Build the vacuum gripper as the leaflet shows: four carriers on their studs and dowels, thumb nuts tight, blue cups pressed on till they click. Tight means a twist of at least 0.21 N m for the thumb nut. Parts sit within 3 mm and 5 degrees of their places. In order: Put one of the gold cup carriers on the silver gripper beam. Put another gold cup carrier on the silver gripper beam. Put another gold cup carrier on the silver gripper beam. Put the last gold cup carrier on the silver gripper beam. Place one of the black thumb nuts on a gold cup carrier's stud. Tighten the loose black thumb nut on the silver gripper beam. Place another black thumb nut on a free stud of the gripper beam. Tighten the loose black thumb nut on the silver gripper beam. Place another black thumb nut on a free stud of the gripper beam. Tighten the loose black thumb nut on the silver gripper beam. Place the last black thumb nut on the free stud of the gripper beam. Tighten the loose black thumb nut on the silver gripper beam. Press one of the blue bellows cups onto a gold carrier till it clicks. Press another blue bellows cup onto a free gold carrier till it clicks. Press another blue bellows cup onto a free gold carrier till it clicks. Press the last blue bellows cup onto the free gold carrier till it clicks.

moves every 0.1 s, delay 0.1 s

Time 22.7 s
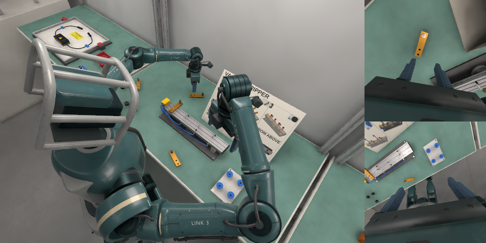C553 R533642342500600500549500413110e543621276 L520710469499600498500498400048e448645452

L503522505
L500512501501500499500
hold
L500500500
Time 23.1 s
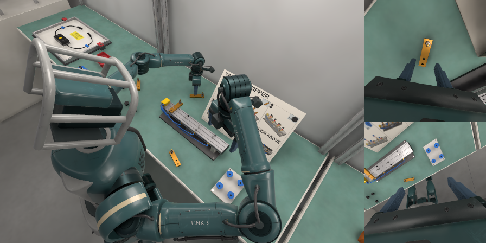C553 R533642342500600500549500413110e543621276 L522719472499600499493499400048e452650450

hold
hold
L500509501
L500518502501500500500
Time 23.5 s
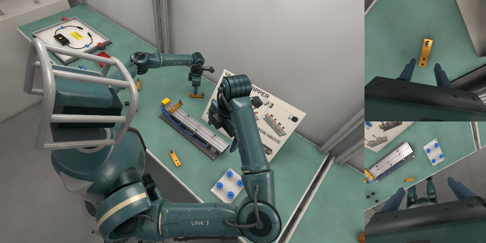C553 R533642342500600500549500413110e543621276 L522719472500600499493499400048e452650450

L500522502
L500521502
L500518501
L500516500
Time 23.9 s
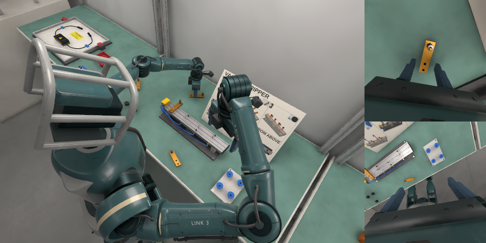C553 R533642342500600500549500413110e543621276 L522728473499600500493500400048e453654449

L500509500
hold
hold
L500500500500500500460
L501500500500500500460
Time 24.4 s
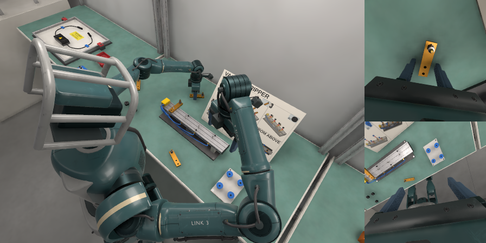C553 R533642342500600500549500413110e543621276 L522731473500600500493500400048e454656448

L501500500500500500460
L500500500500500500460
hold
hold
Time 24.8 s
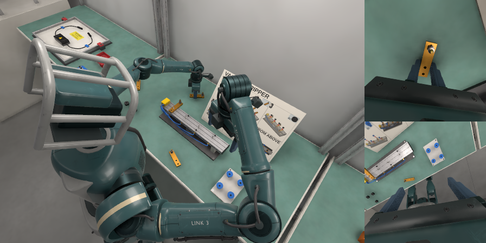C553 R533642342500600500549500413110e543621276 L522731473500600500493500400024e454656448

hold
hold
L499487498
L498474495500499499500
L495464484500494499500
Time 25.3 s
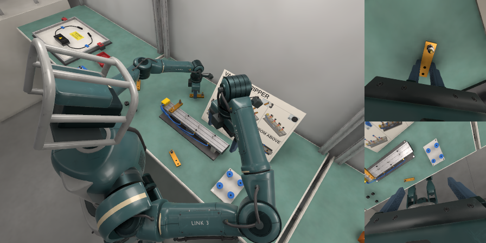C553 R533642342500600500549500413110e543621276 L522729473499600500493500400023e453655448

L491462472499490500500
L487462462499486501500
L485464456499483501500
L485466451499482500500
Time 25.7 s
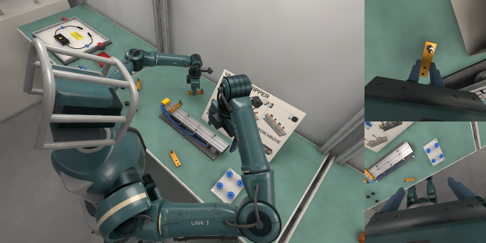C553 R533642342500600500549500413110e543621276 L519714463500600500505500400023e445647453

L487467448499481500500e489480503
L491471446499481501500
L497476443499480501500
L504483441499480501500
